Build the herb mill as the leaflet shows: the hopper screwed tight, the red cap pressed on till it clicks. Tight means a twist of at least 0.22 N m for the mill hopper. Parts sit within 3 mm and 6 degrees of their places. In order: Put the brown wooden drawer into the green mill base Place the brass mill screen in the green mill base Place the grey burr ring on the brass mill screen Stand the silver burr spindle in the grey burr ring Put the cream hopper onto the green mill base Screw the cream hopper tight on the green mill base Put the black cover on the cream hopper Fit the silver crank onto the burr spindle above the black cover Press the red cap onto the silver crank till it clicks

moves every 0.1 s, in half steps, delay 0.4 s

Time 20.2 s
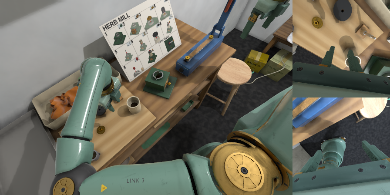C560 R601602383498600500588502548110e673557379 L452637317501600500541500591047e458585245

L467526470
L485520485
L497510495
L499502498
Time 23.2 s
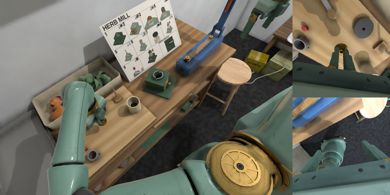C560 R601602383499600500588501548110e673556379 L444640311498600500541501591013e459586238

L583490570502500503500
L581492571502502503500
L580492574503500505500
L582492573503500505500
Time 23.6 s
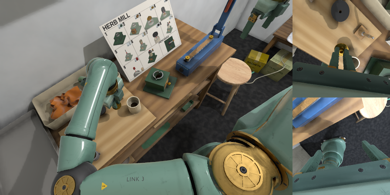C560 R601602383499600500588501548110e673557379 L462635327494600502541501591013e457585253

L583490575505500504500
L582490573505500504500
L579490572
L571490566502502503500
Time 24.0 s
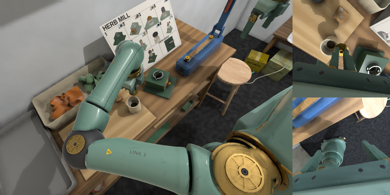C560 R601602383499600500588501548110e673557379 L480634343490599503541502591013e460583273

L564492556503502505500
L545496539504500503500
L527502524
L510512510
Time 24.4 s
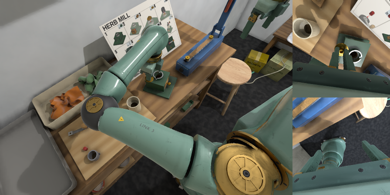C560 R601602383499600500588501548110e673557379 L497632358487599504541502591013e468580293

L502518503
L500512500
hold
hold
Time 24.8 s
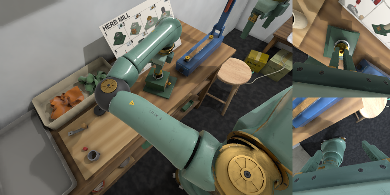C560 R601602383499600500588501548110e673557379 L503632365486599505541501591013e472579300

L499500498
L498502501
L497506502
L498506501
L500508500501500502500
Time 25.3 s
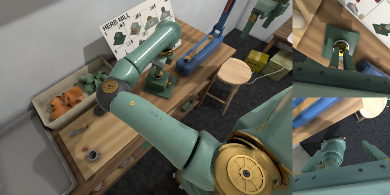C560 R601602383498600500588502548110e673557379 L503634365486599505541501591013e472581300

L501508497
L501508497
L503506498
L505504497
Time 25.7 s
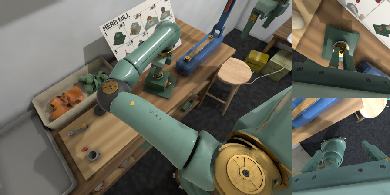C560 R601602383499600500588502548110e673557379 L503636365486599505541501591013e472582300

L503504498498500497500
L500504500496500493500
L498504501495500487500
L498506501493500483500
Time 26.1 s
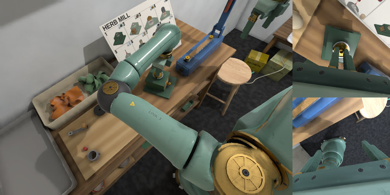C560 R601602383499600500588502548110e673557379 L503638365486599506541501591013e472583300

L499508498494500485500
L500508500496500489500
L499508498
L499506498
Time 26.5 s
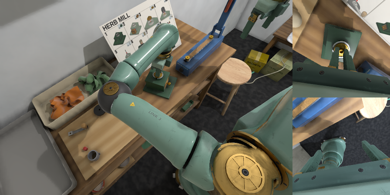C560 R601602383498600500588502548110e673557379 L503639365493600502541501591013e472585300

L500504500e502512499
L500500500500500500500
hold
hold
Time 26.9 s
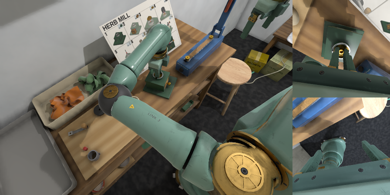C560 R601602383498600500588502548110e673557379 L503641365500600499541501591013e472586299

L500500500500500500515
L499500498500500500504
L499496498
L499476498
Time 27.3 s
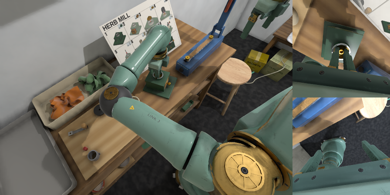C560 R601602383499600500588502548110e673556379 L503641365500600499541501591013e472588300

L494456494
L481448474
L464460449500500500540
L444480424500500500540
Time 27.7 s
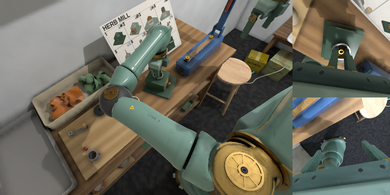C560 R601602383499600499588502548110e673556379 L503640365500600499541501591016e472587299

L429498407500500500540
L426506400500500500516
L425512398
L424514396
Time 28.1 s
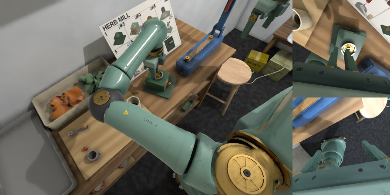C560 R601602383498600499588502548110e673556379 L495632355500600500541500591050e466581289

L423514394
L424514396
L425514395
L423512394
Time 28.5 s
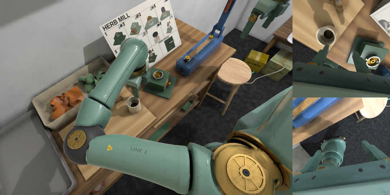C560 R601602383498600499588502548110e673556379 L479634334500600500541500591066e458583263

L421510395
L421508395
L421510395
L423510399
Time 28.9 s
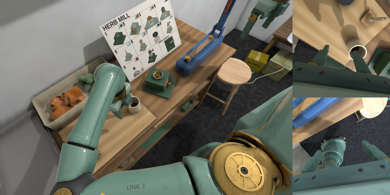C560 R601602383498600499588502548110e673556379 L460637308500600500541500591066e459584238

L429510407
L443514422
L456520438
L474522462
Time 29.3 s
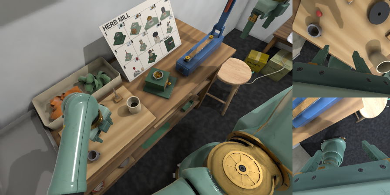C560 R601602383498600500588502548110e673556379 L443639287500600500541500591066e466583219

L489522481
L497512495
L499504498
hold
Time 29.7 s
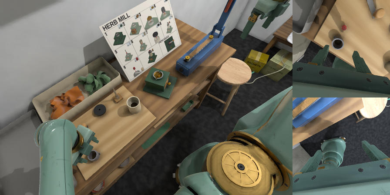C560 R601602383498600500588502548110e673556379 L434644275500600500541500591066e470581211

hold
L501512502500500500490
L500528500
L500534500
L500534500
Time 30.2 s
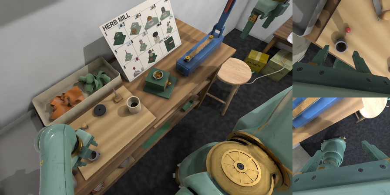C560 R601602383499600500588502548110e673556379 L434645275500600500541500591066e470581211

L500526500
L500516500
hold
hold
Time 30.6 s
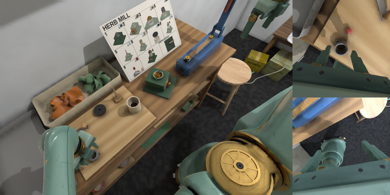C560 R601602383499600500588501548110e673556379 L434651275500600500541500591056e469582212

hold
L502498499500500500460
L502500499500500500460
L501500497500500500460
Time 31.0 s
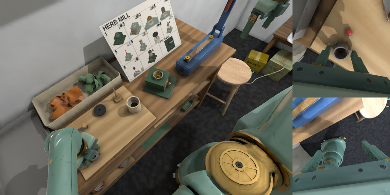C560 R601602383499600500588502548110e673556379 L434654275500600500541500591056e469582213

L501500497500500500490
L500500500500500500490
L500500500500500500490
hold
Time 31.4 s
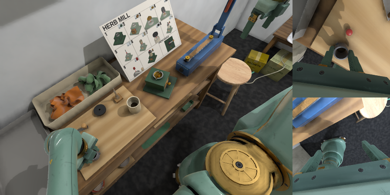C560 R601602383498600500588502548110e673556379 L434654275500600500541500591039e469582213

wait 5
L500502500
hold
hold
L500480500
L506458506500506500500
L522436527501522502500e498504501
L540428551499538503500
L555440574499554503500
L567460591499566503500
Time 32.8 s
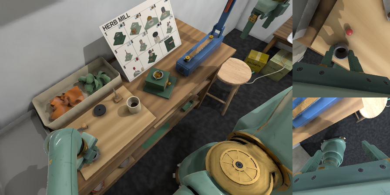C560 R601602383499600500588501548110e673556379 L434651275500600500542500591039e470581212

L572472600500572504500
L575478605500574504500
L578478603498574505500
L580478602498574505500e473500602
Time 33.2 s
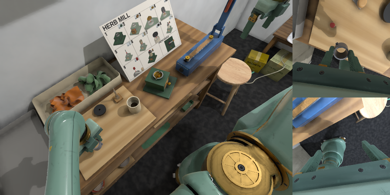C560 R601602383499600500588501548110e673557379 L444638288498600500569501573039e466583219

L579480600498574505500
L576480599497574506500
L575478600497574506500
L575476600497574506500
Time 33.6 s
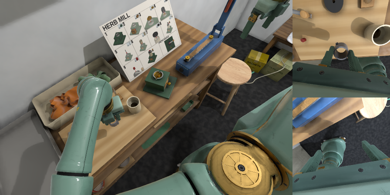C560 R601602383499600500588501548110e673557379 L461633310494600501597506525039e459584239

L575478598497574506500
L576482595497572506500
L576484595495572507500
L572486592496568509500
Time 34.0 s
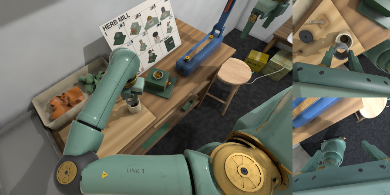C560 R601602383499600500588501548110e673557379 L478629332490600503594510469039e458584266

L561492580497558506500
L547500563497546504500e542520566
L528520537499528503500
L512538514501512502500
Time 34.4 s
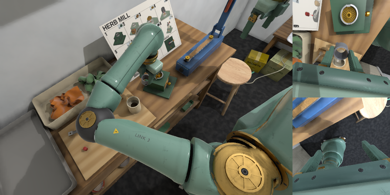C560 R601602383499600500588501548110e673557379 L495626353487599504563511423039e467583291

L502538503
L500526500
L500512500
hold
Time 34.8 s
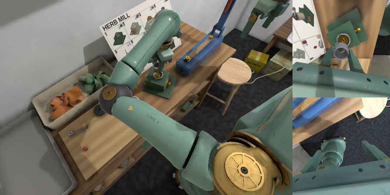C560 R601602383499600500588501548110e673557379 L504628364485599506537511408039e473589301

hold
hold
hold
hold
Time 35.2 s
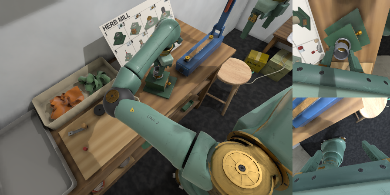C560 R601602383499600500588502548110e673557379 L504633365485599506537511408039e473591301

L503502496
L504504495498500501500
L503504498
L503504501
L502506499
L502506499
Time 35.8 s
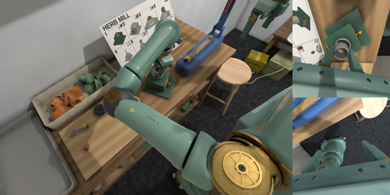C560 R601602383499600500588502548110e673557379 L505634364485599506537511408039e473592301

L503504498
L507504496
L505504497499500498500
L501504497499500494500
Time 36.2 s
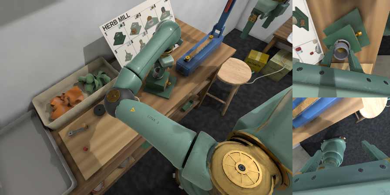C560 R601602383499600500588502548110e673557379 L505636364485599506537511408039e474592301

L499504498495500487500
L498506501492500482500
L498506501493500483500
L498504501496500489500
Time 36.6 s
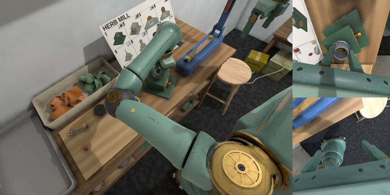C560 R601602383498600500588502548110e673557379 L505636364487599505537510408039e474593301

L497504499
L499504498
L499502498500500500500
L499500498
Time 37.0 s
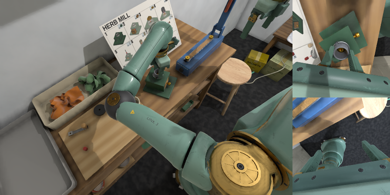C560 R601602383499600500588502548110e673557379 L505638365499600500538500407039e474595300

hold
hold
L499500498500500500515
hold
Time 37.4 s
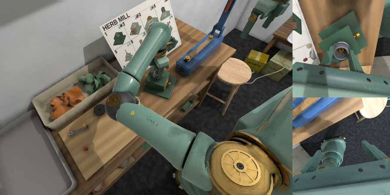C560 R601602383498600500588502548110e673557379 L505639364499600500538500407039e474596300

hold
L502498499
L502492499
L500474500
L492460498502496499500
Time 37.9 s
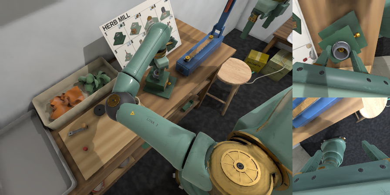C560 R601602383499600500588502548110e673557379 L504639364499600500538500407054e473596300

L473458488502486499500
L450468475500478500482
L428480465500468500500e470488455
L414490461500462500500
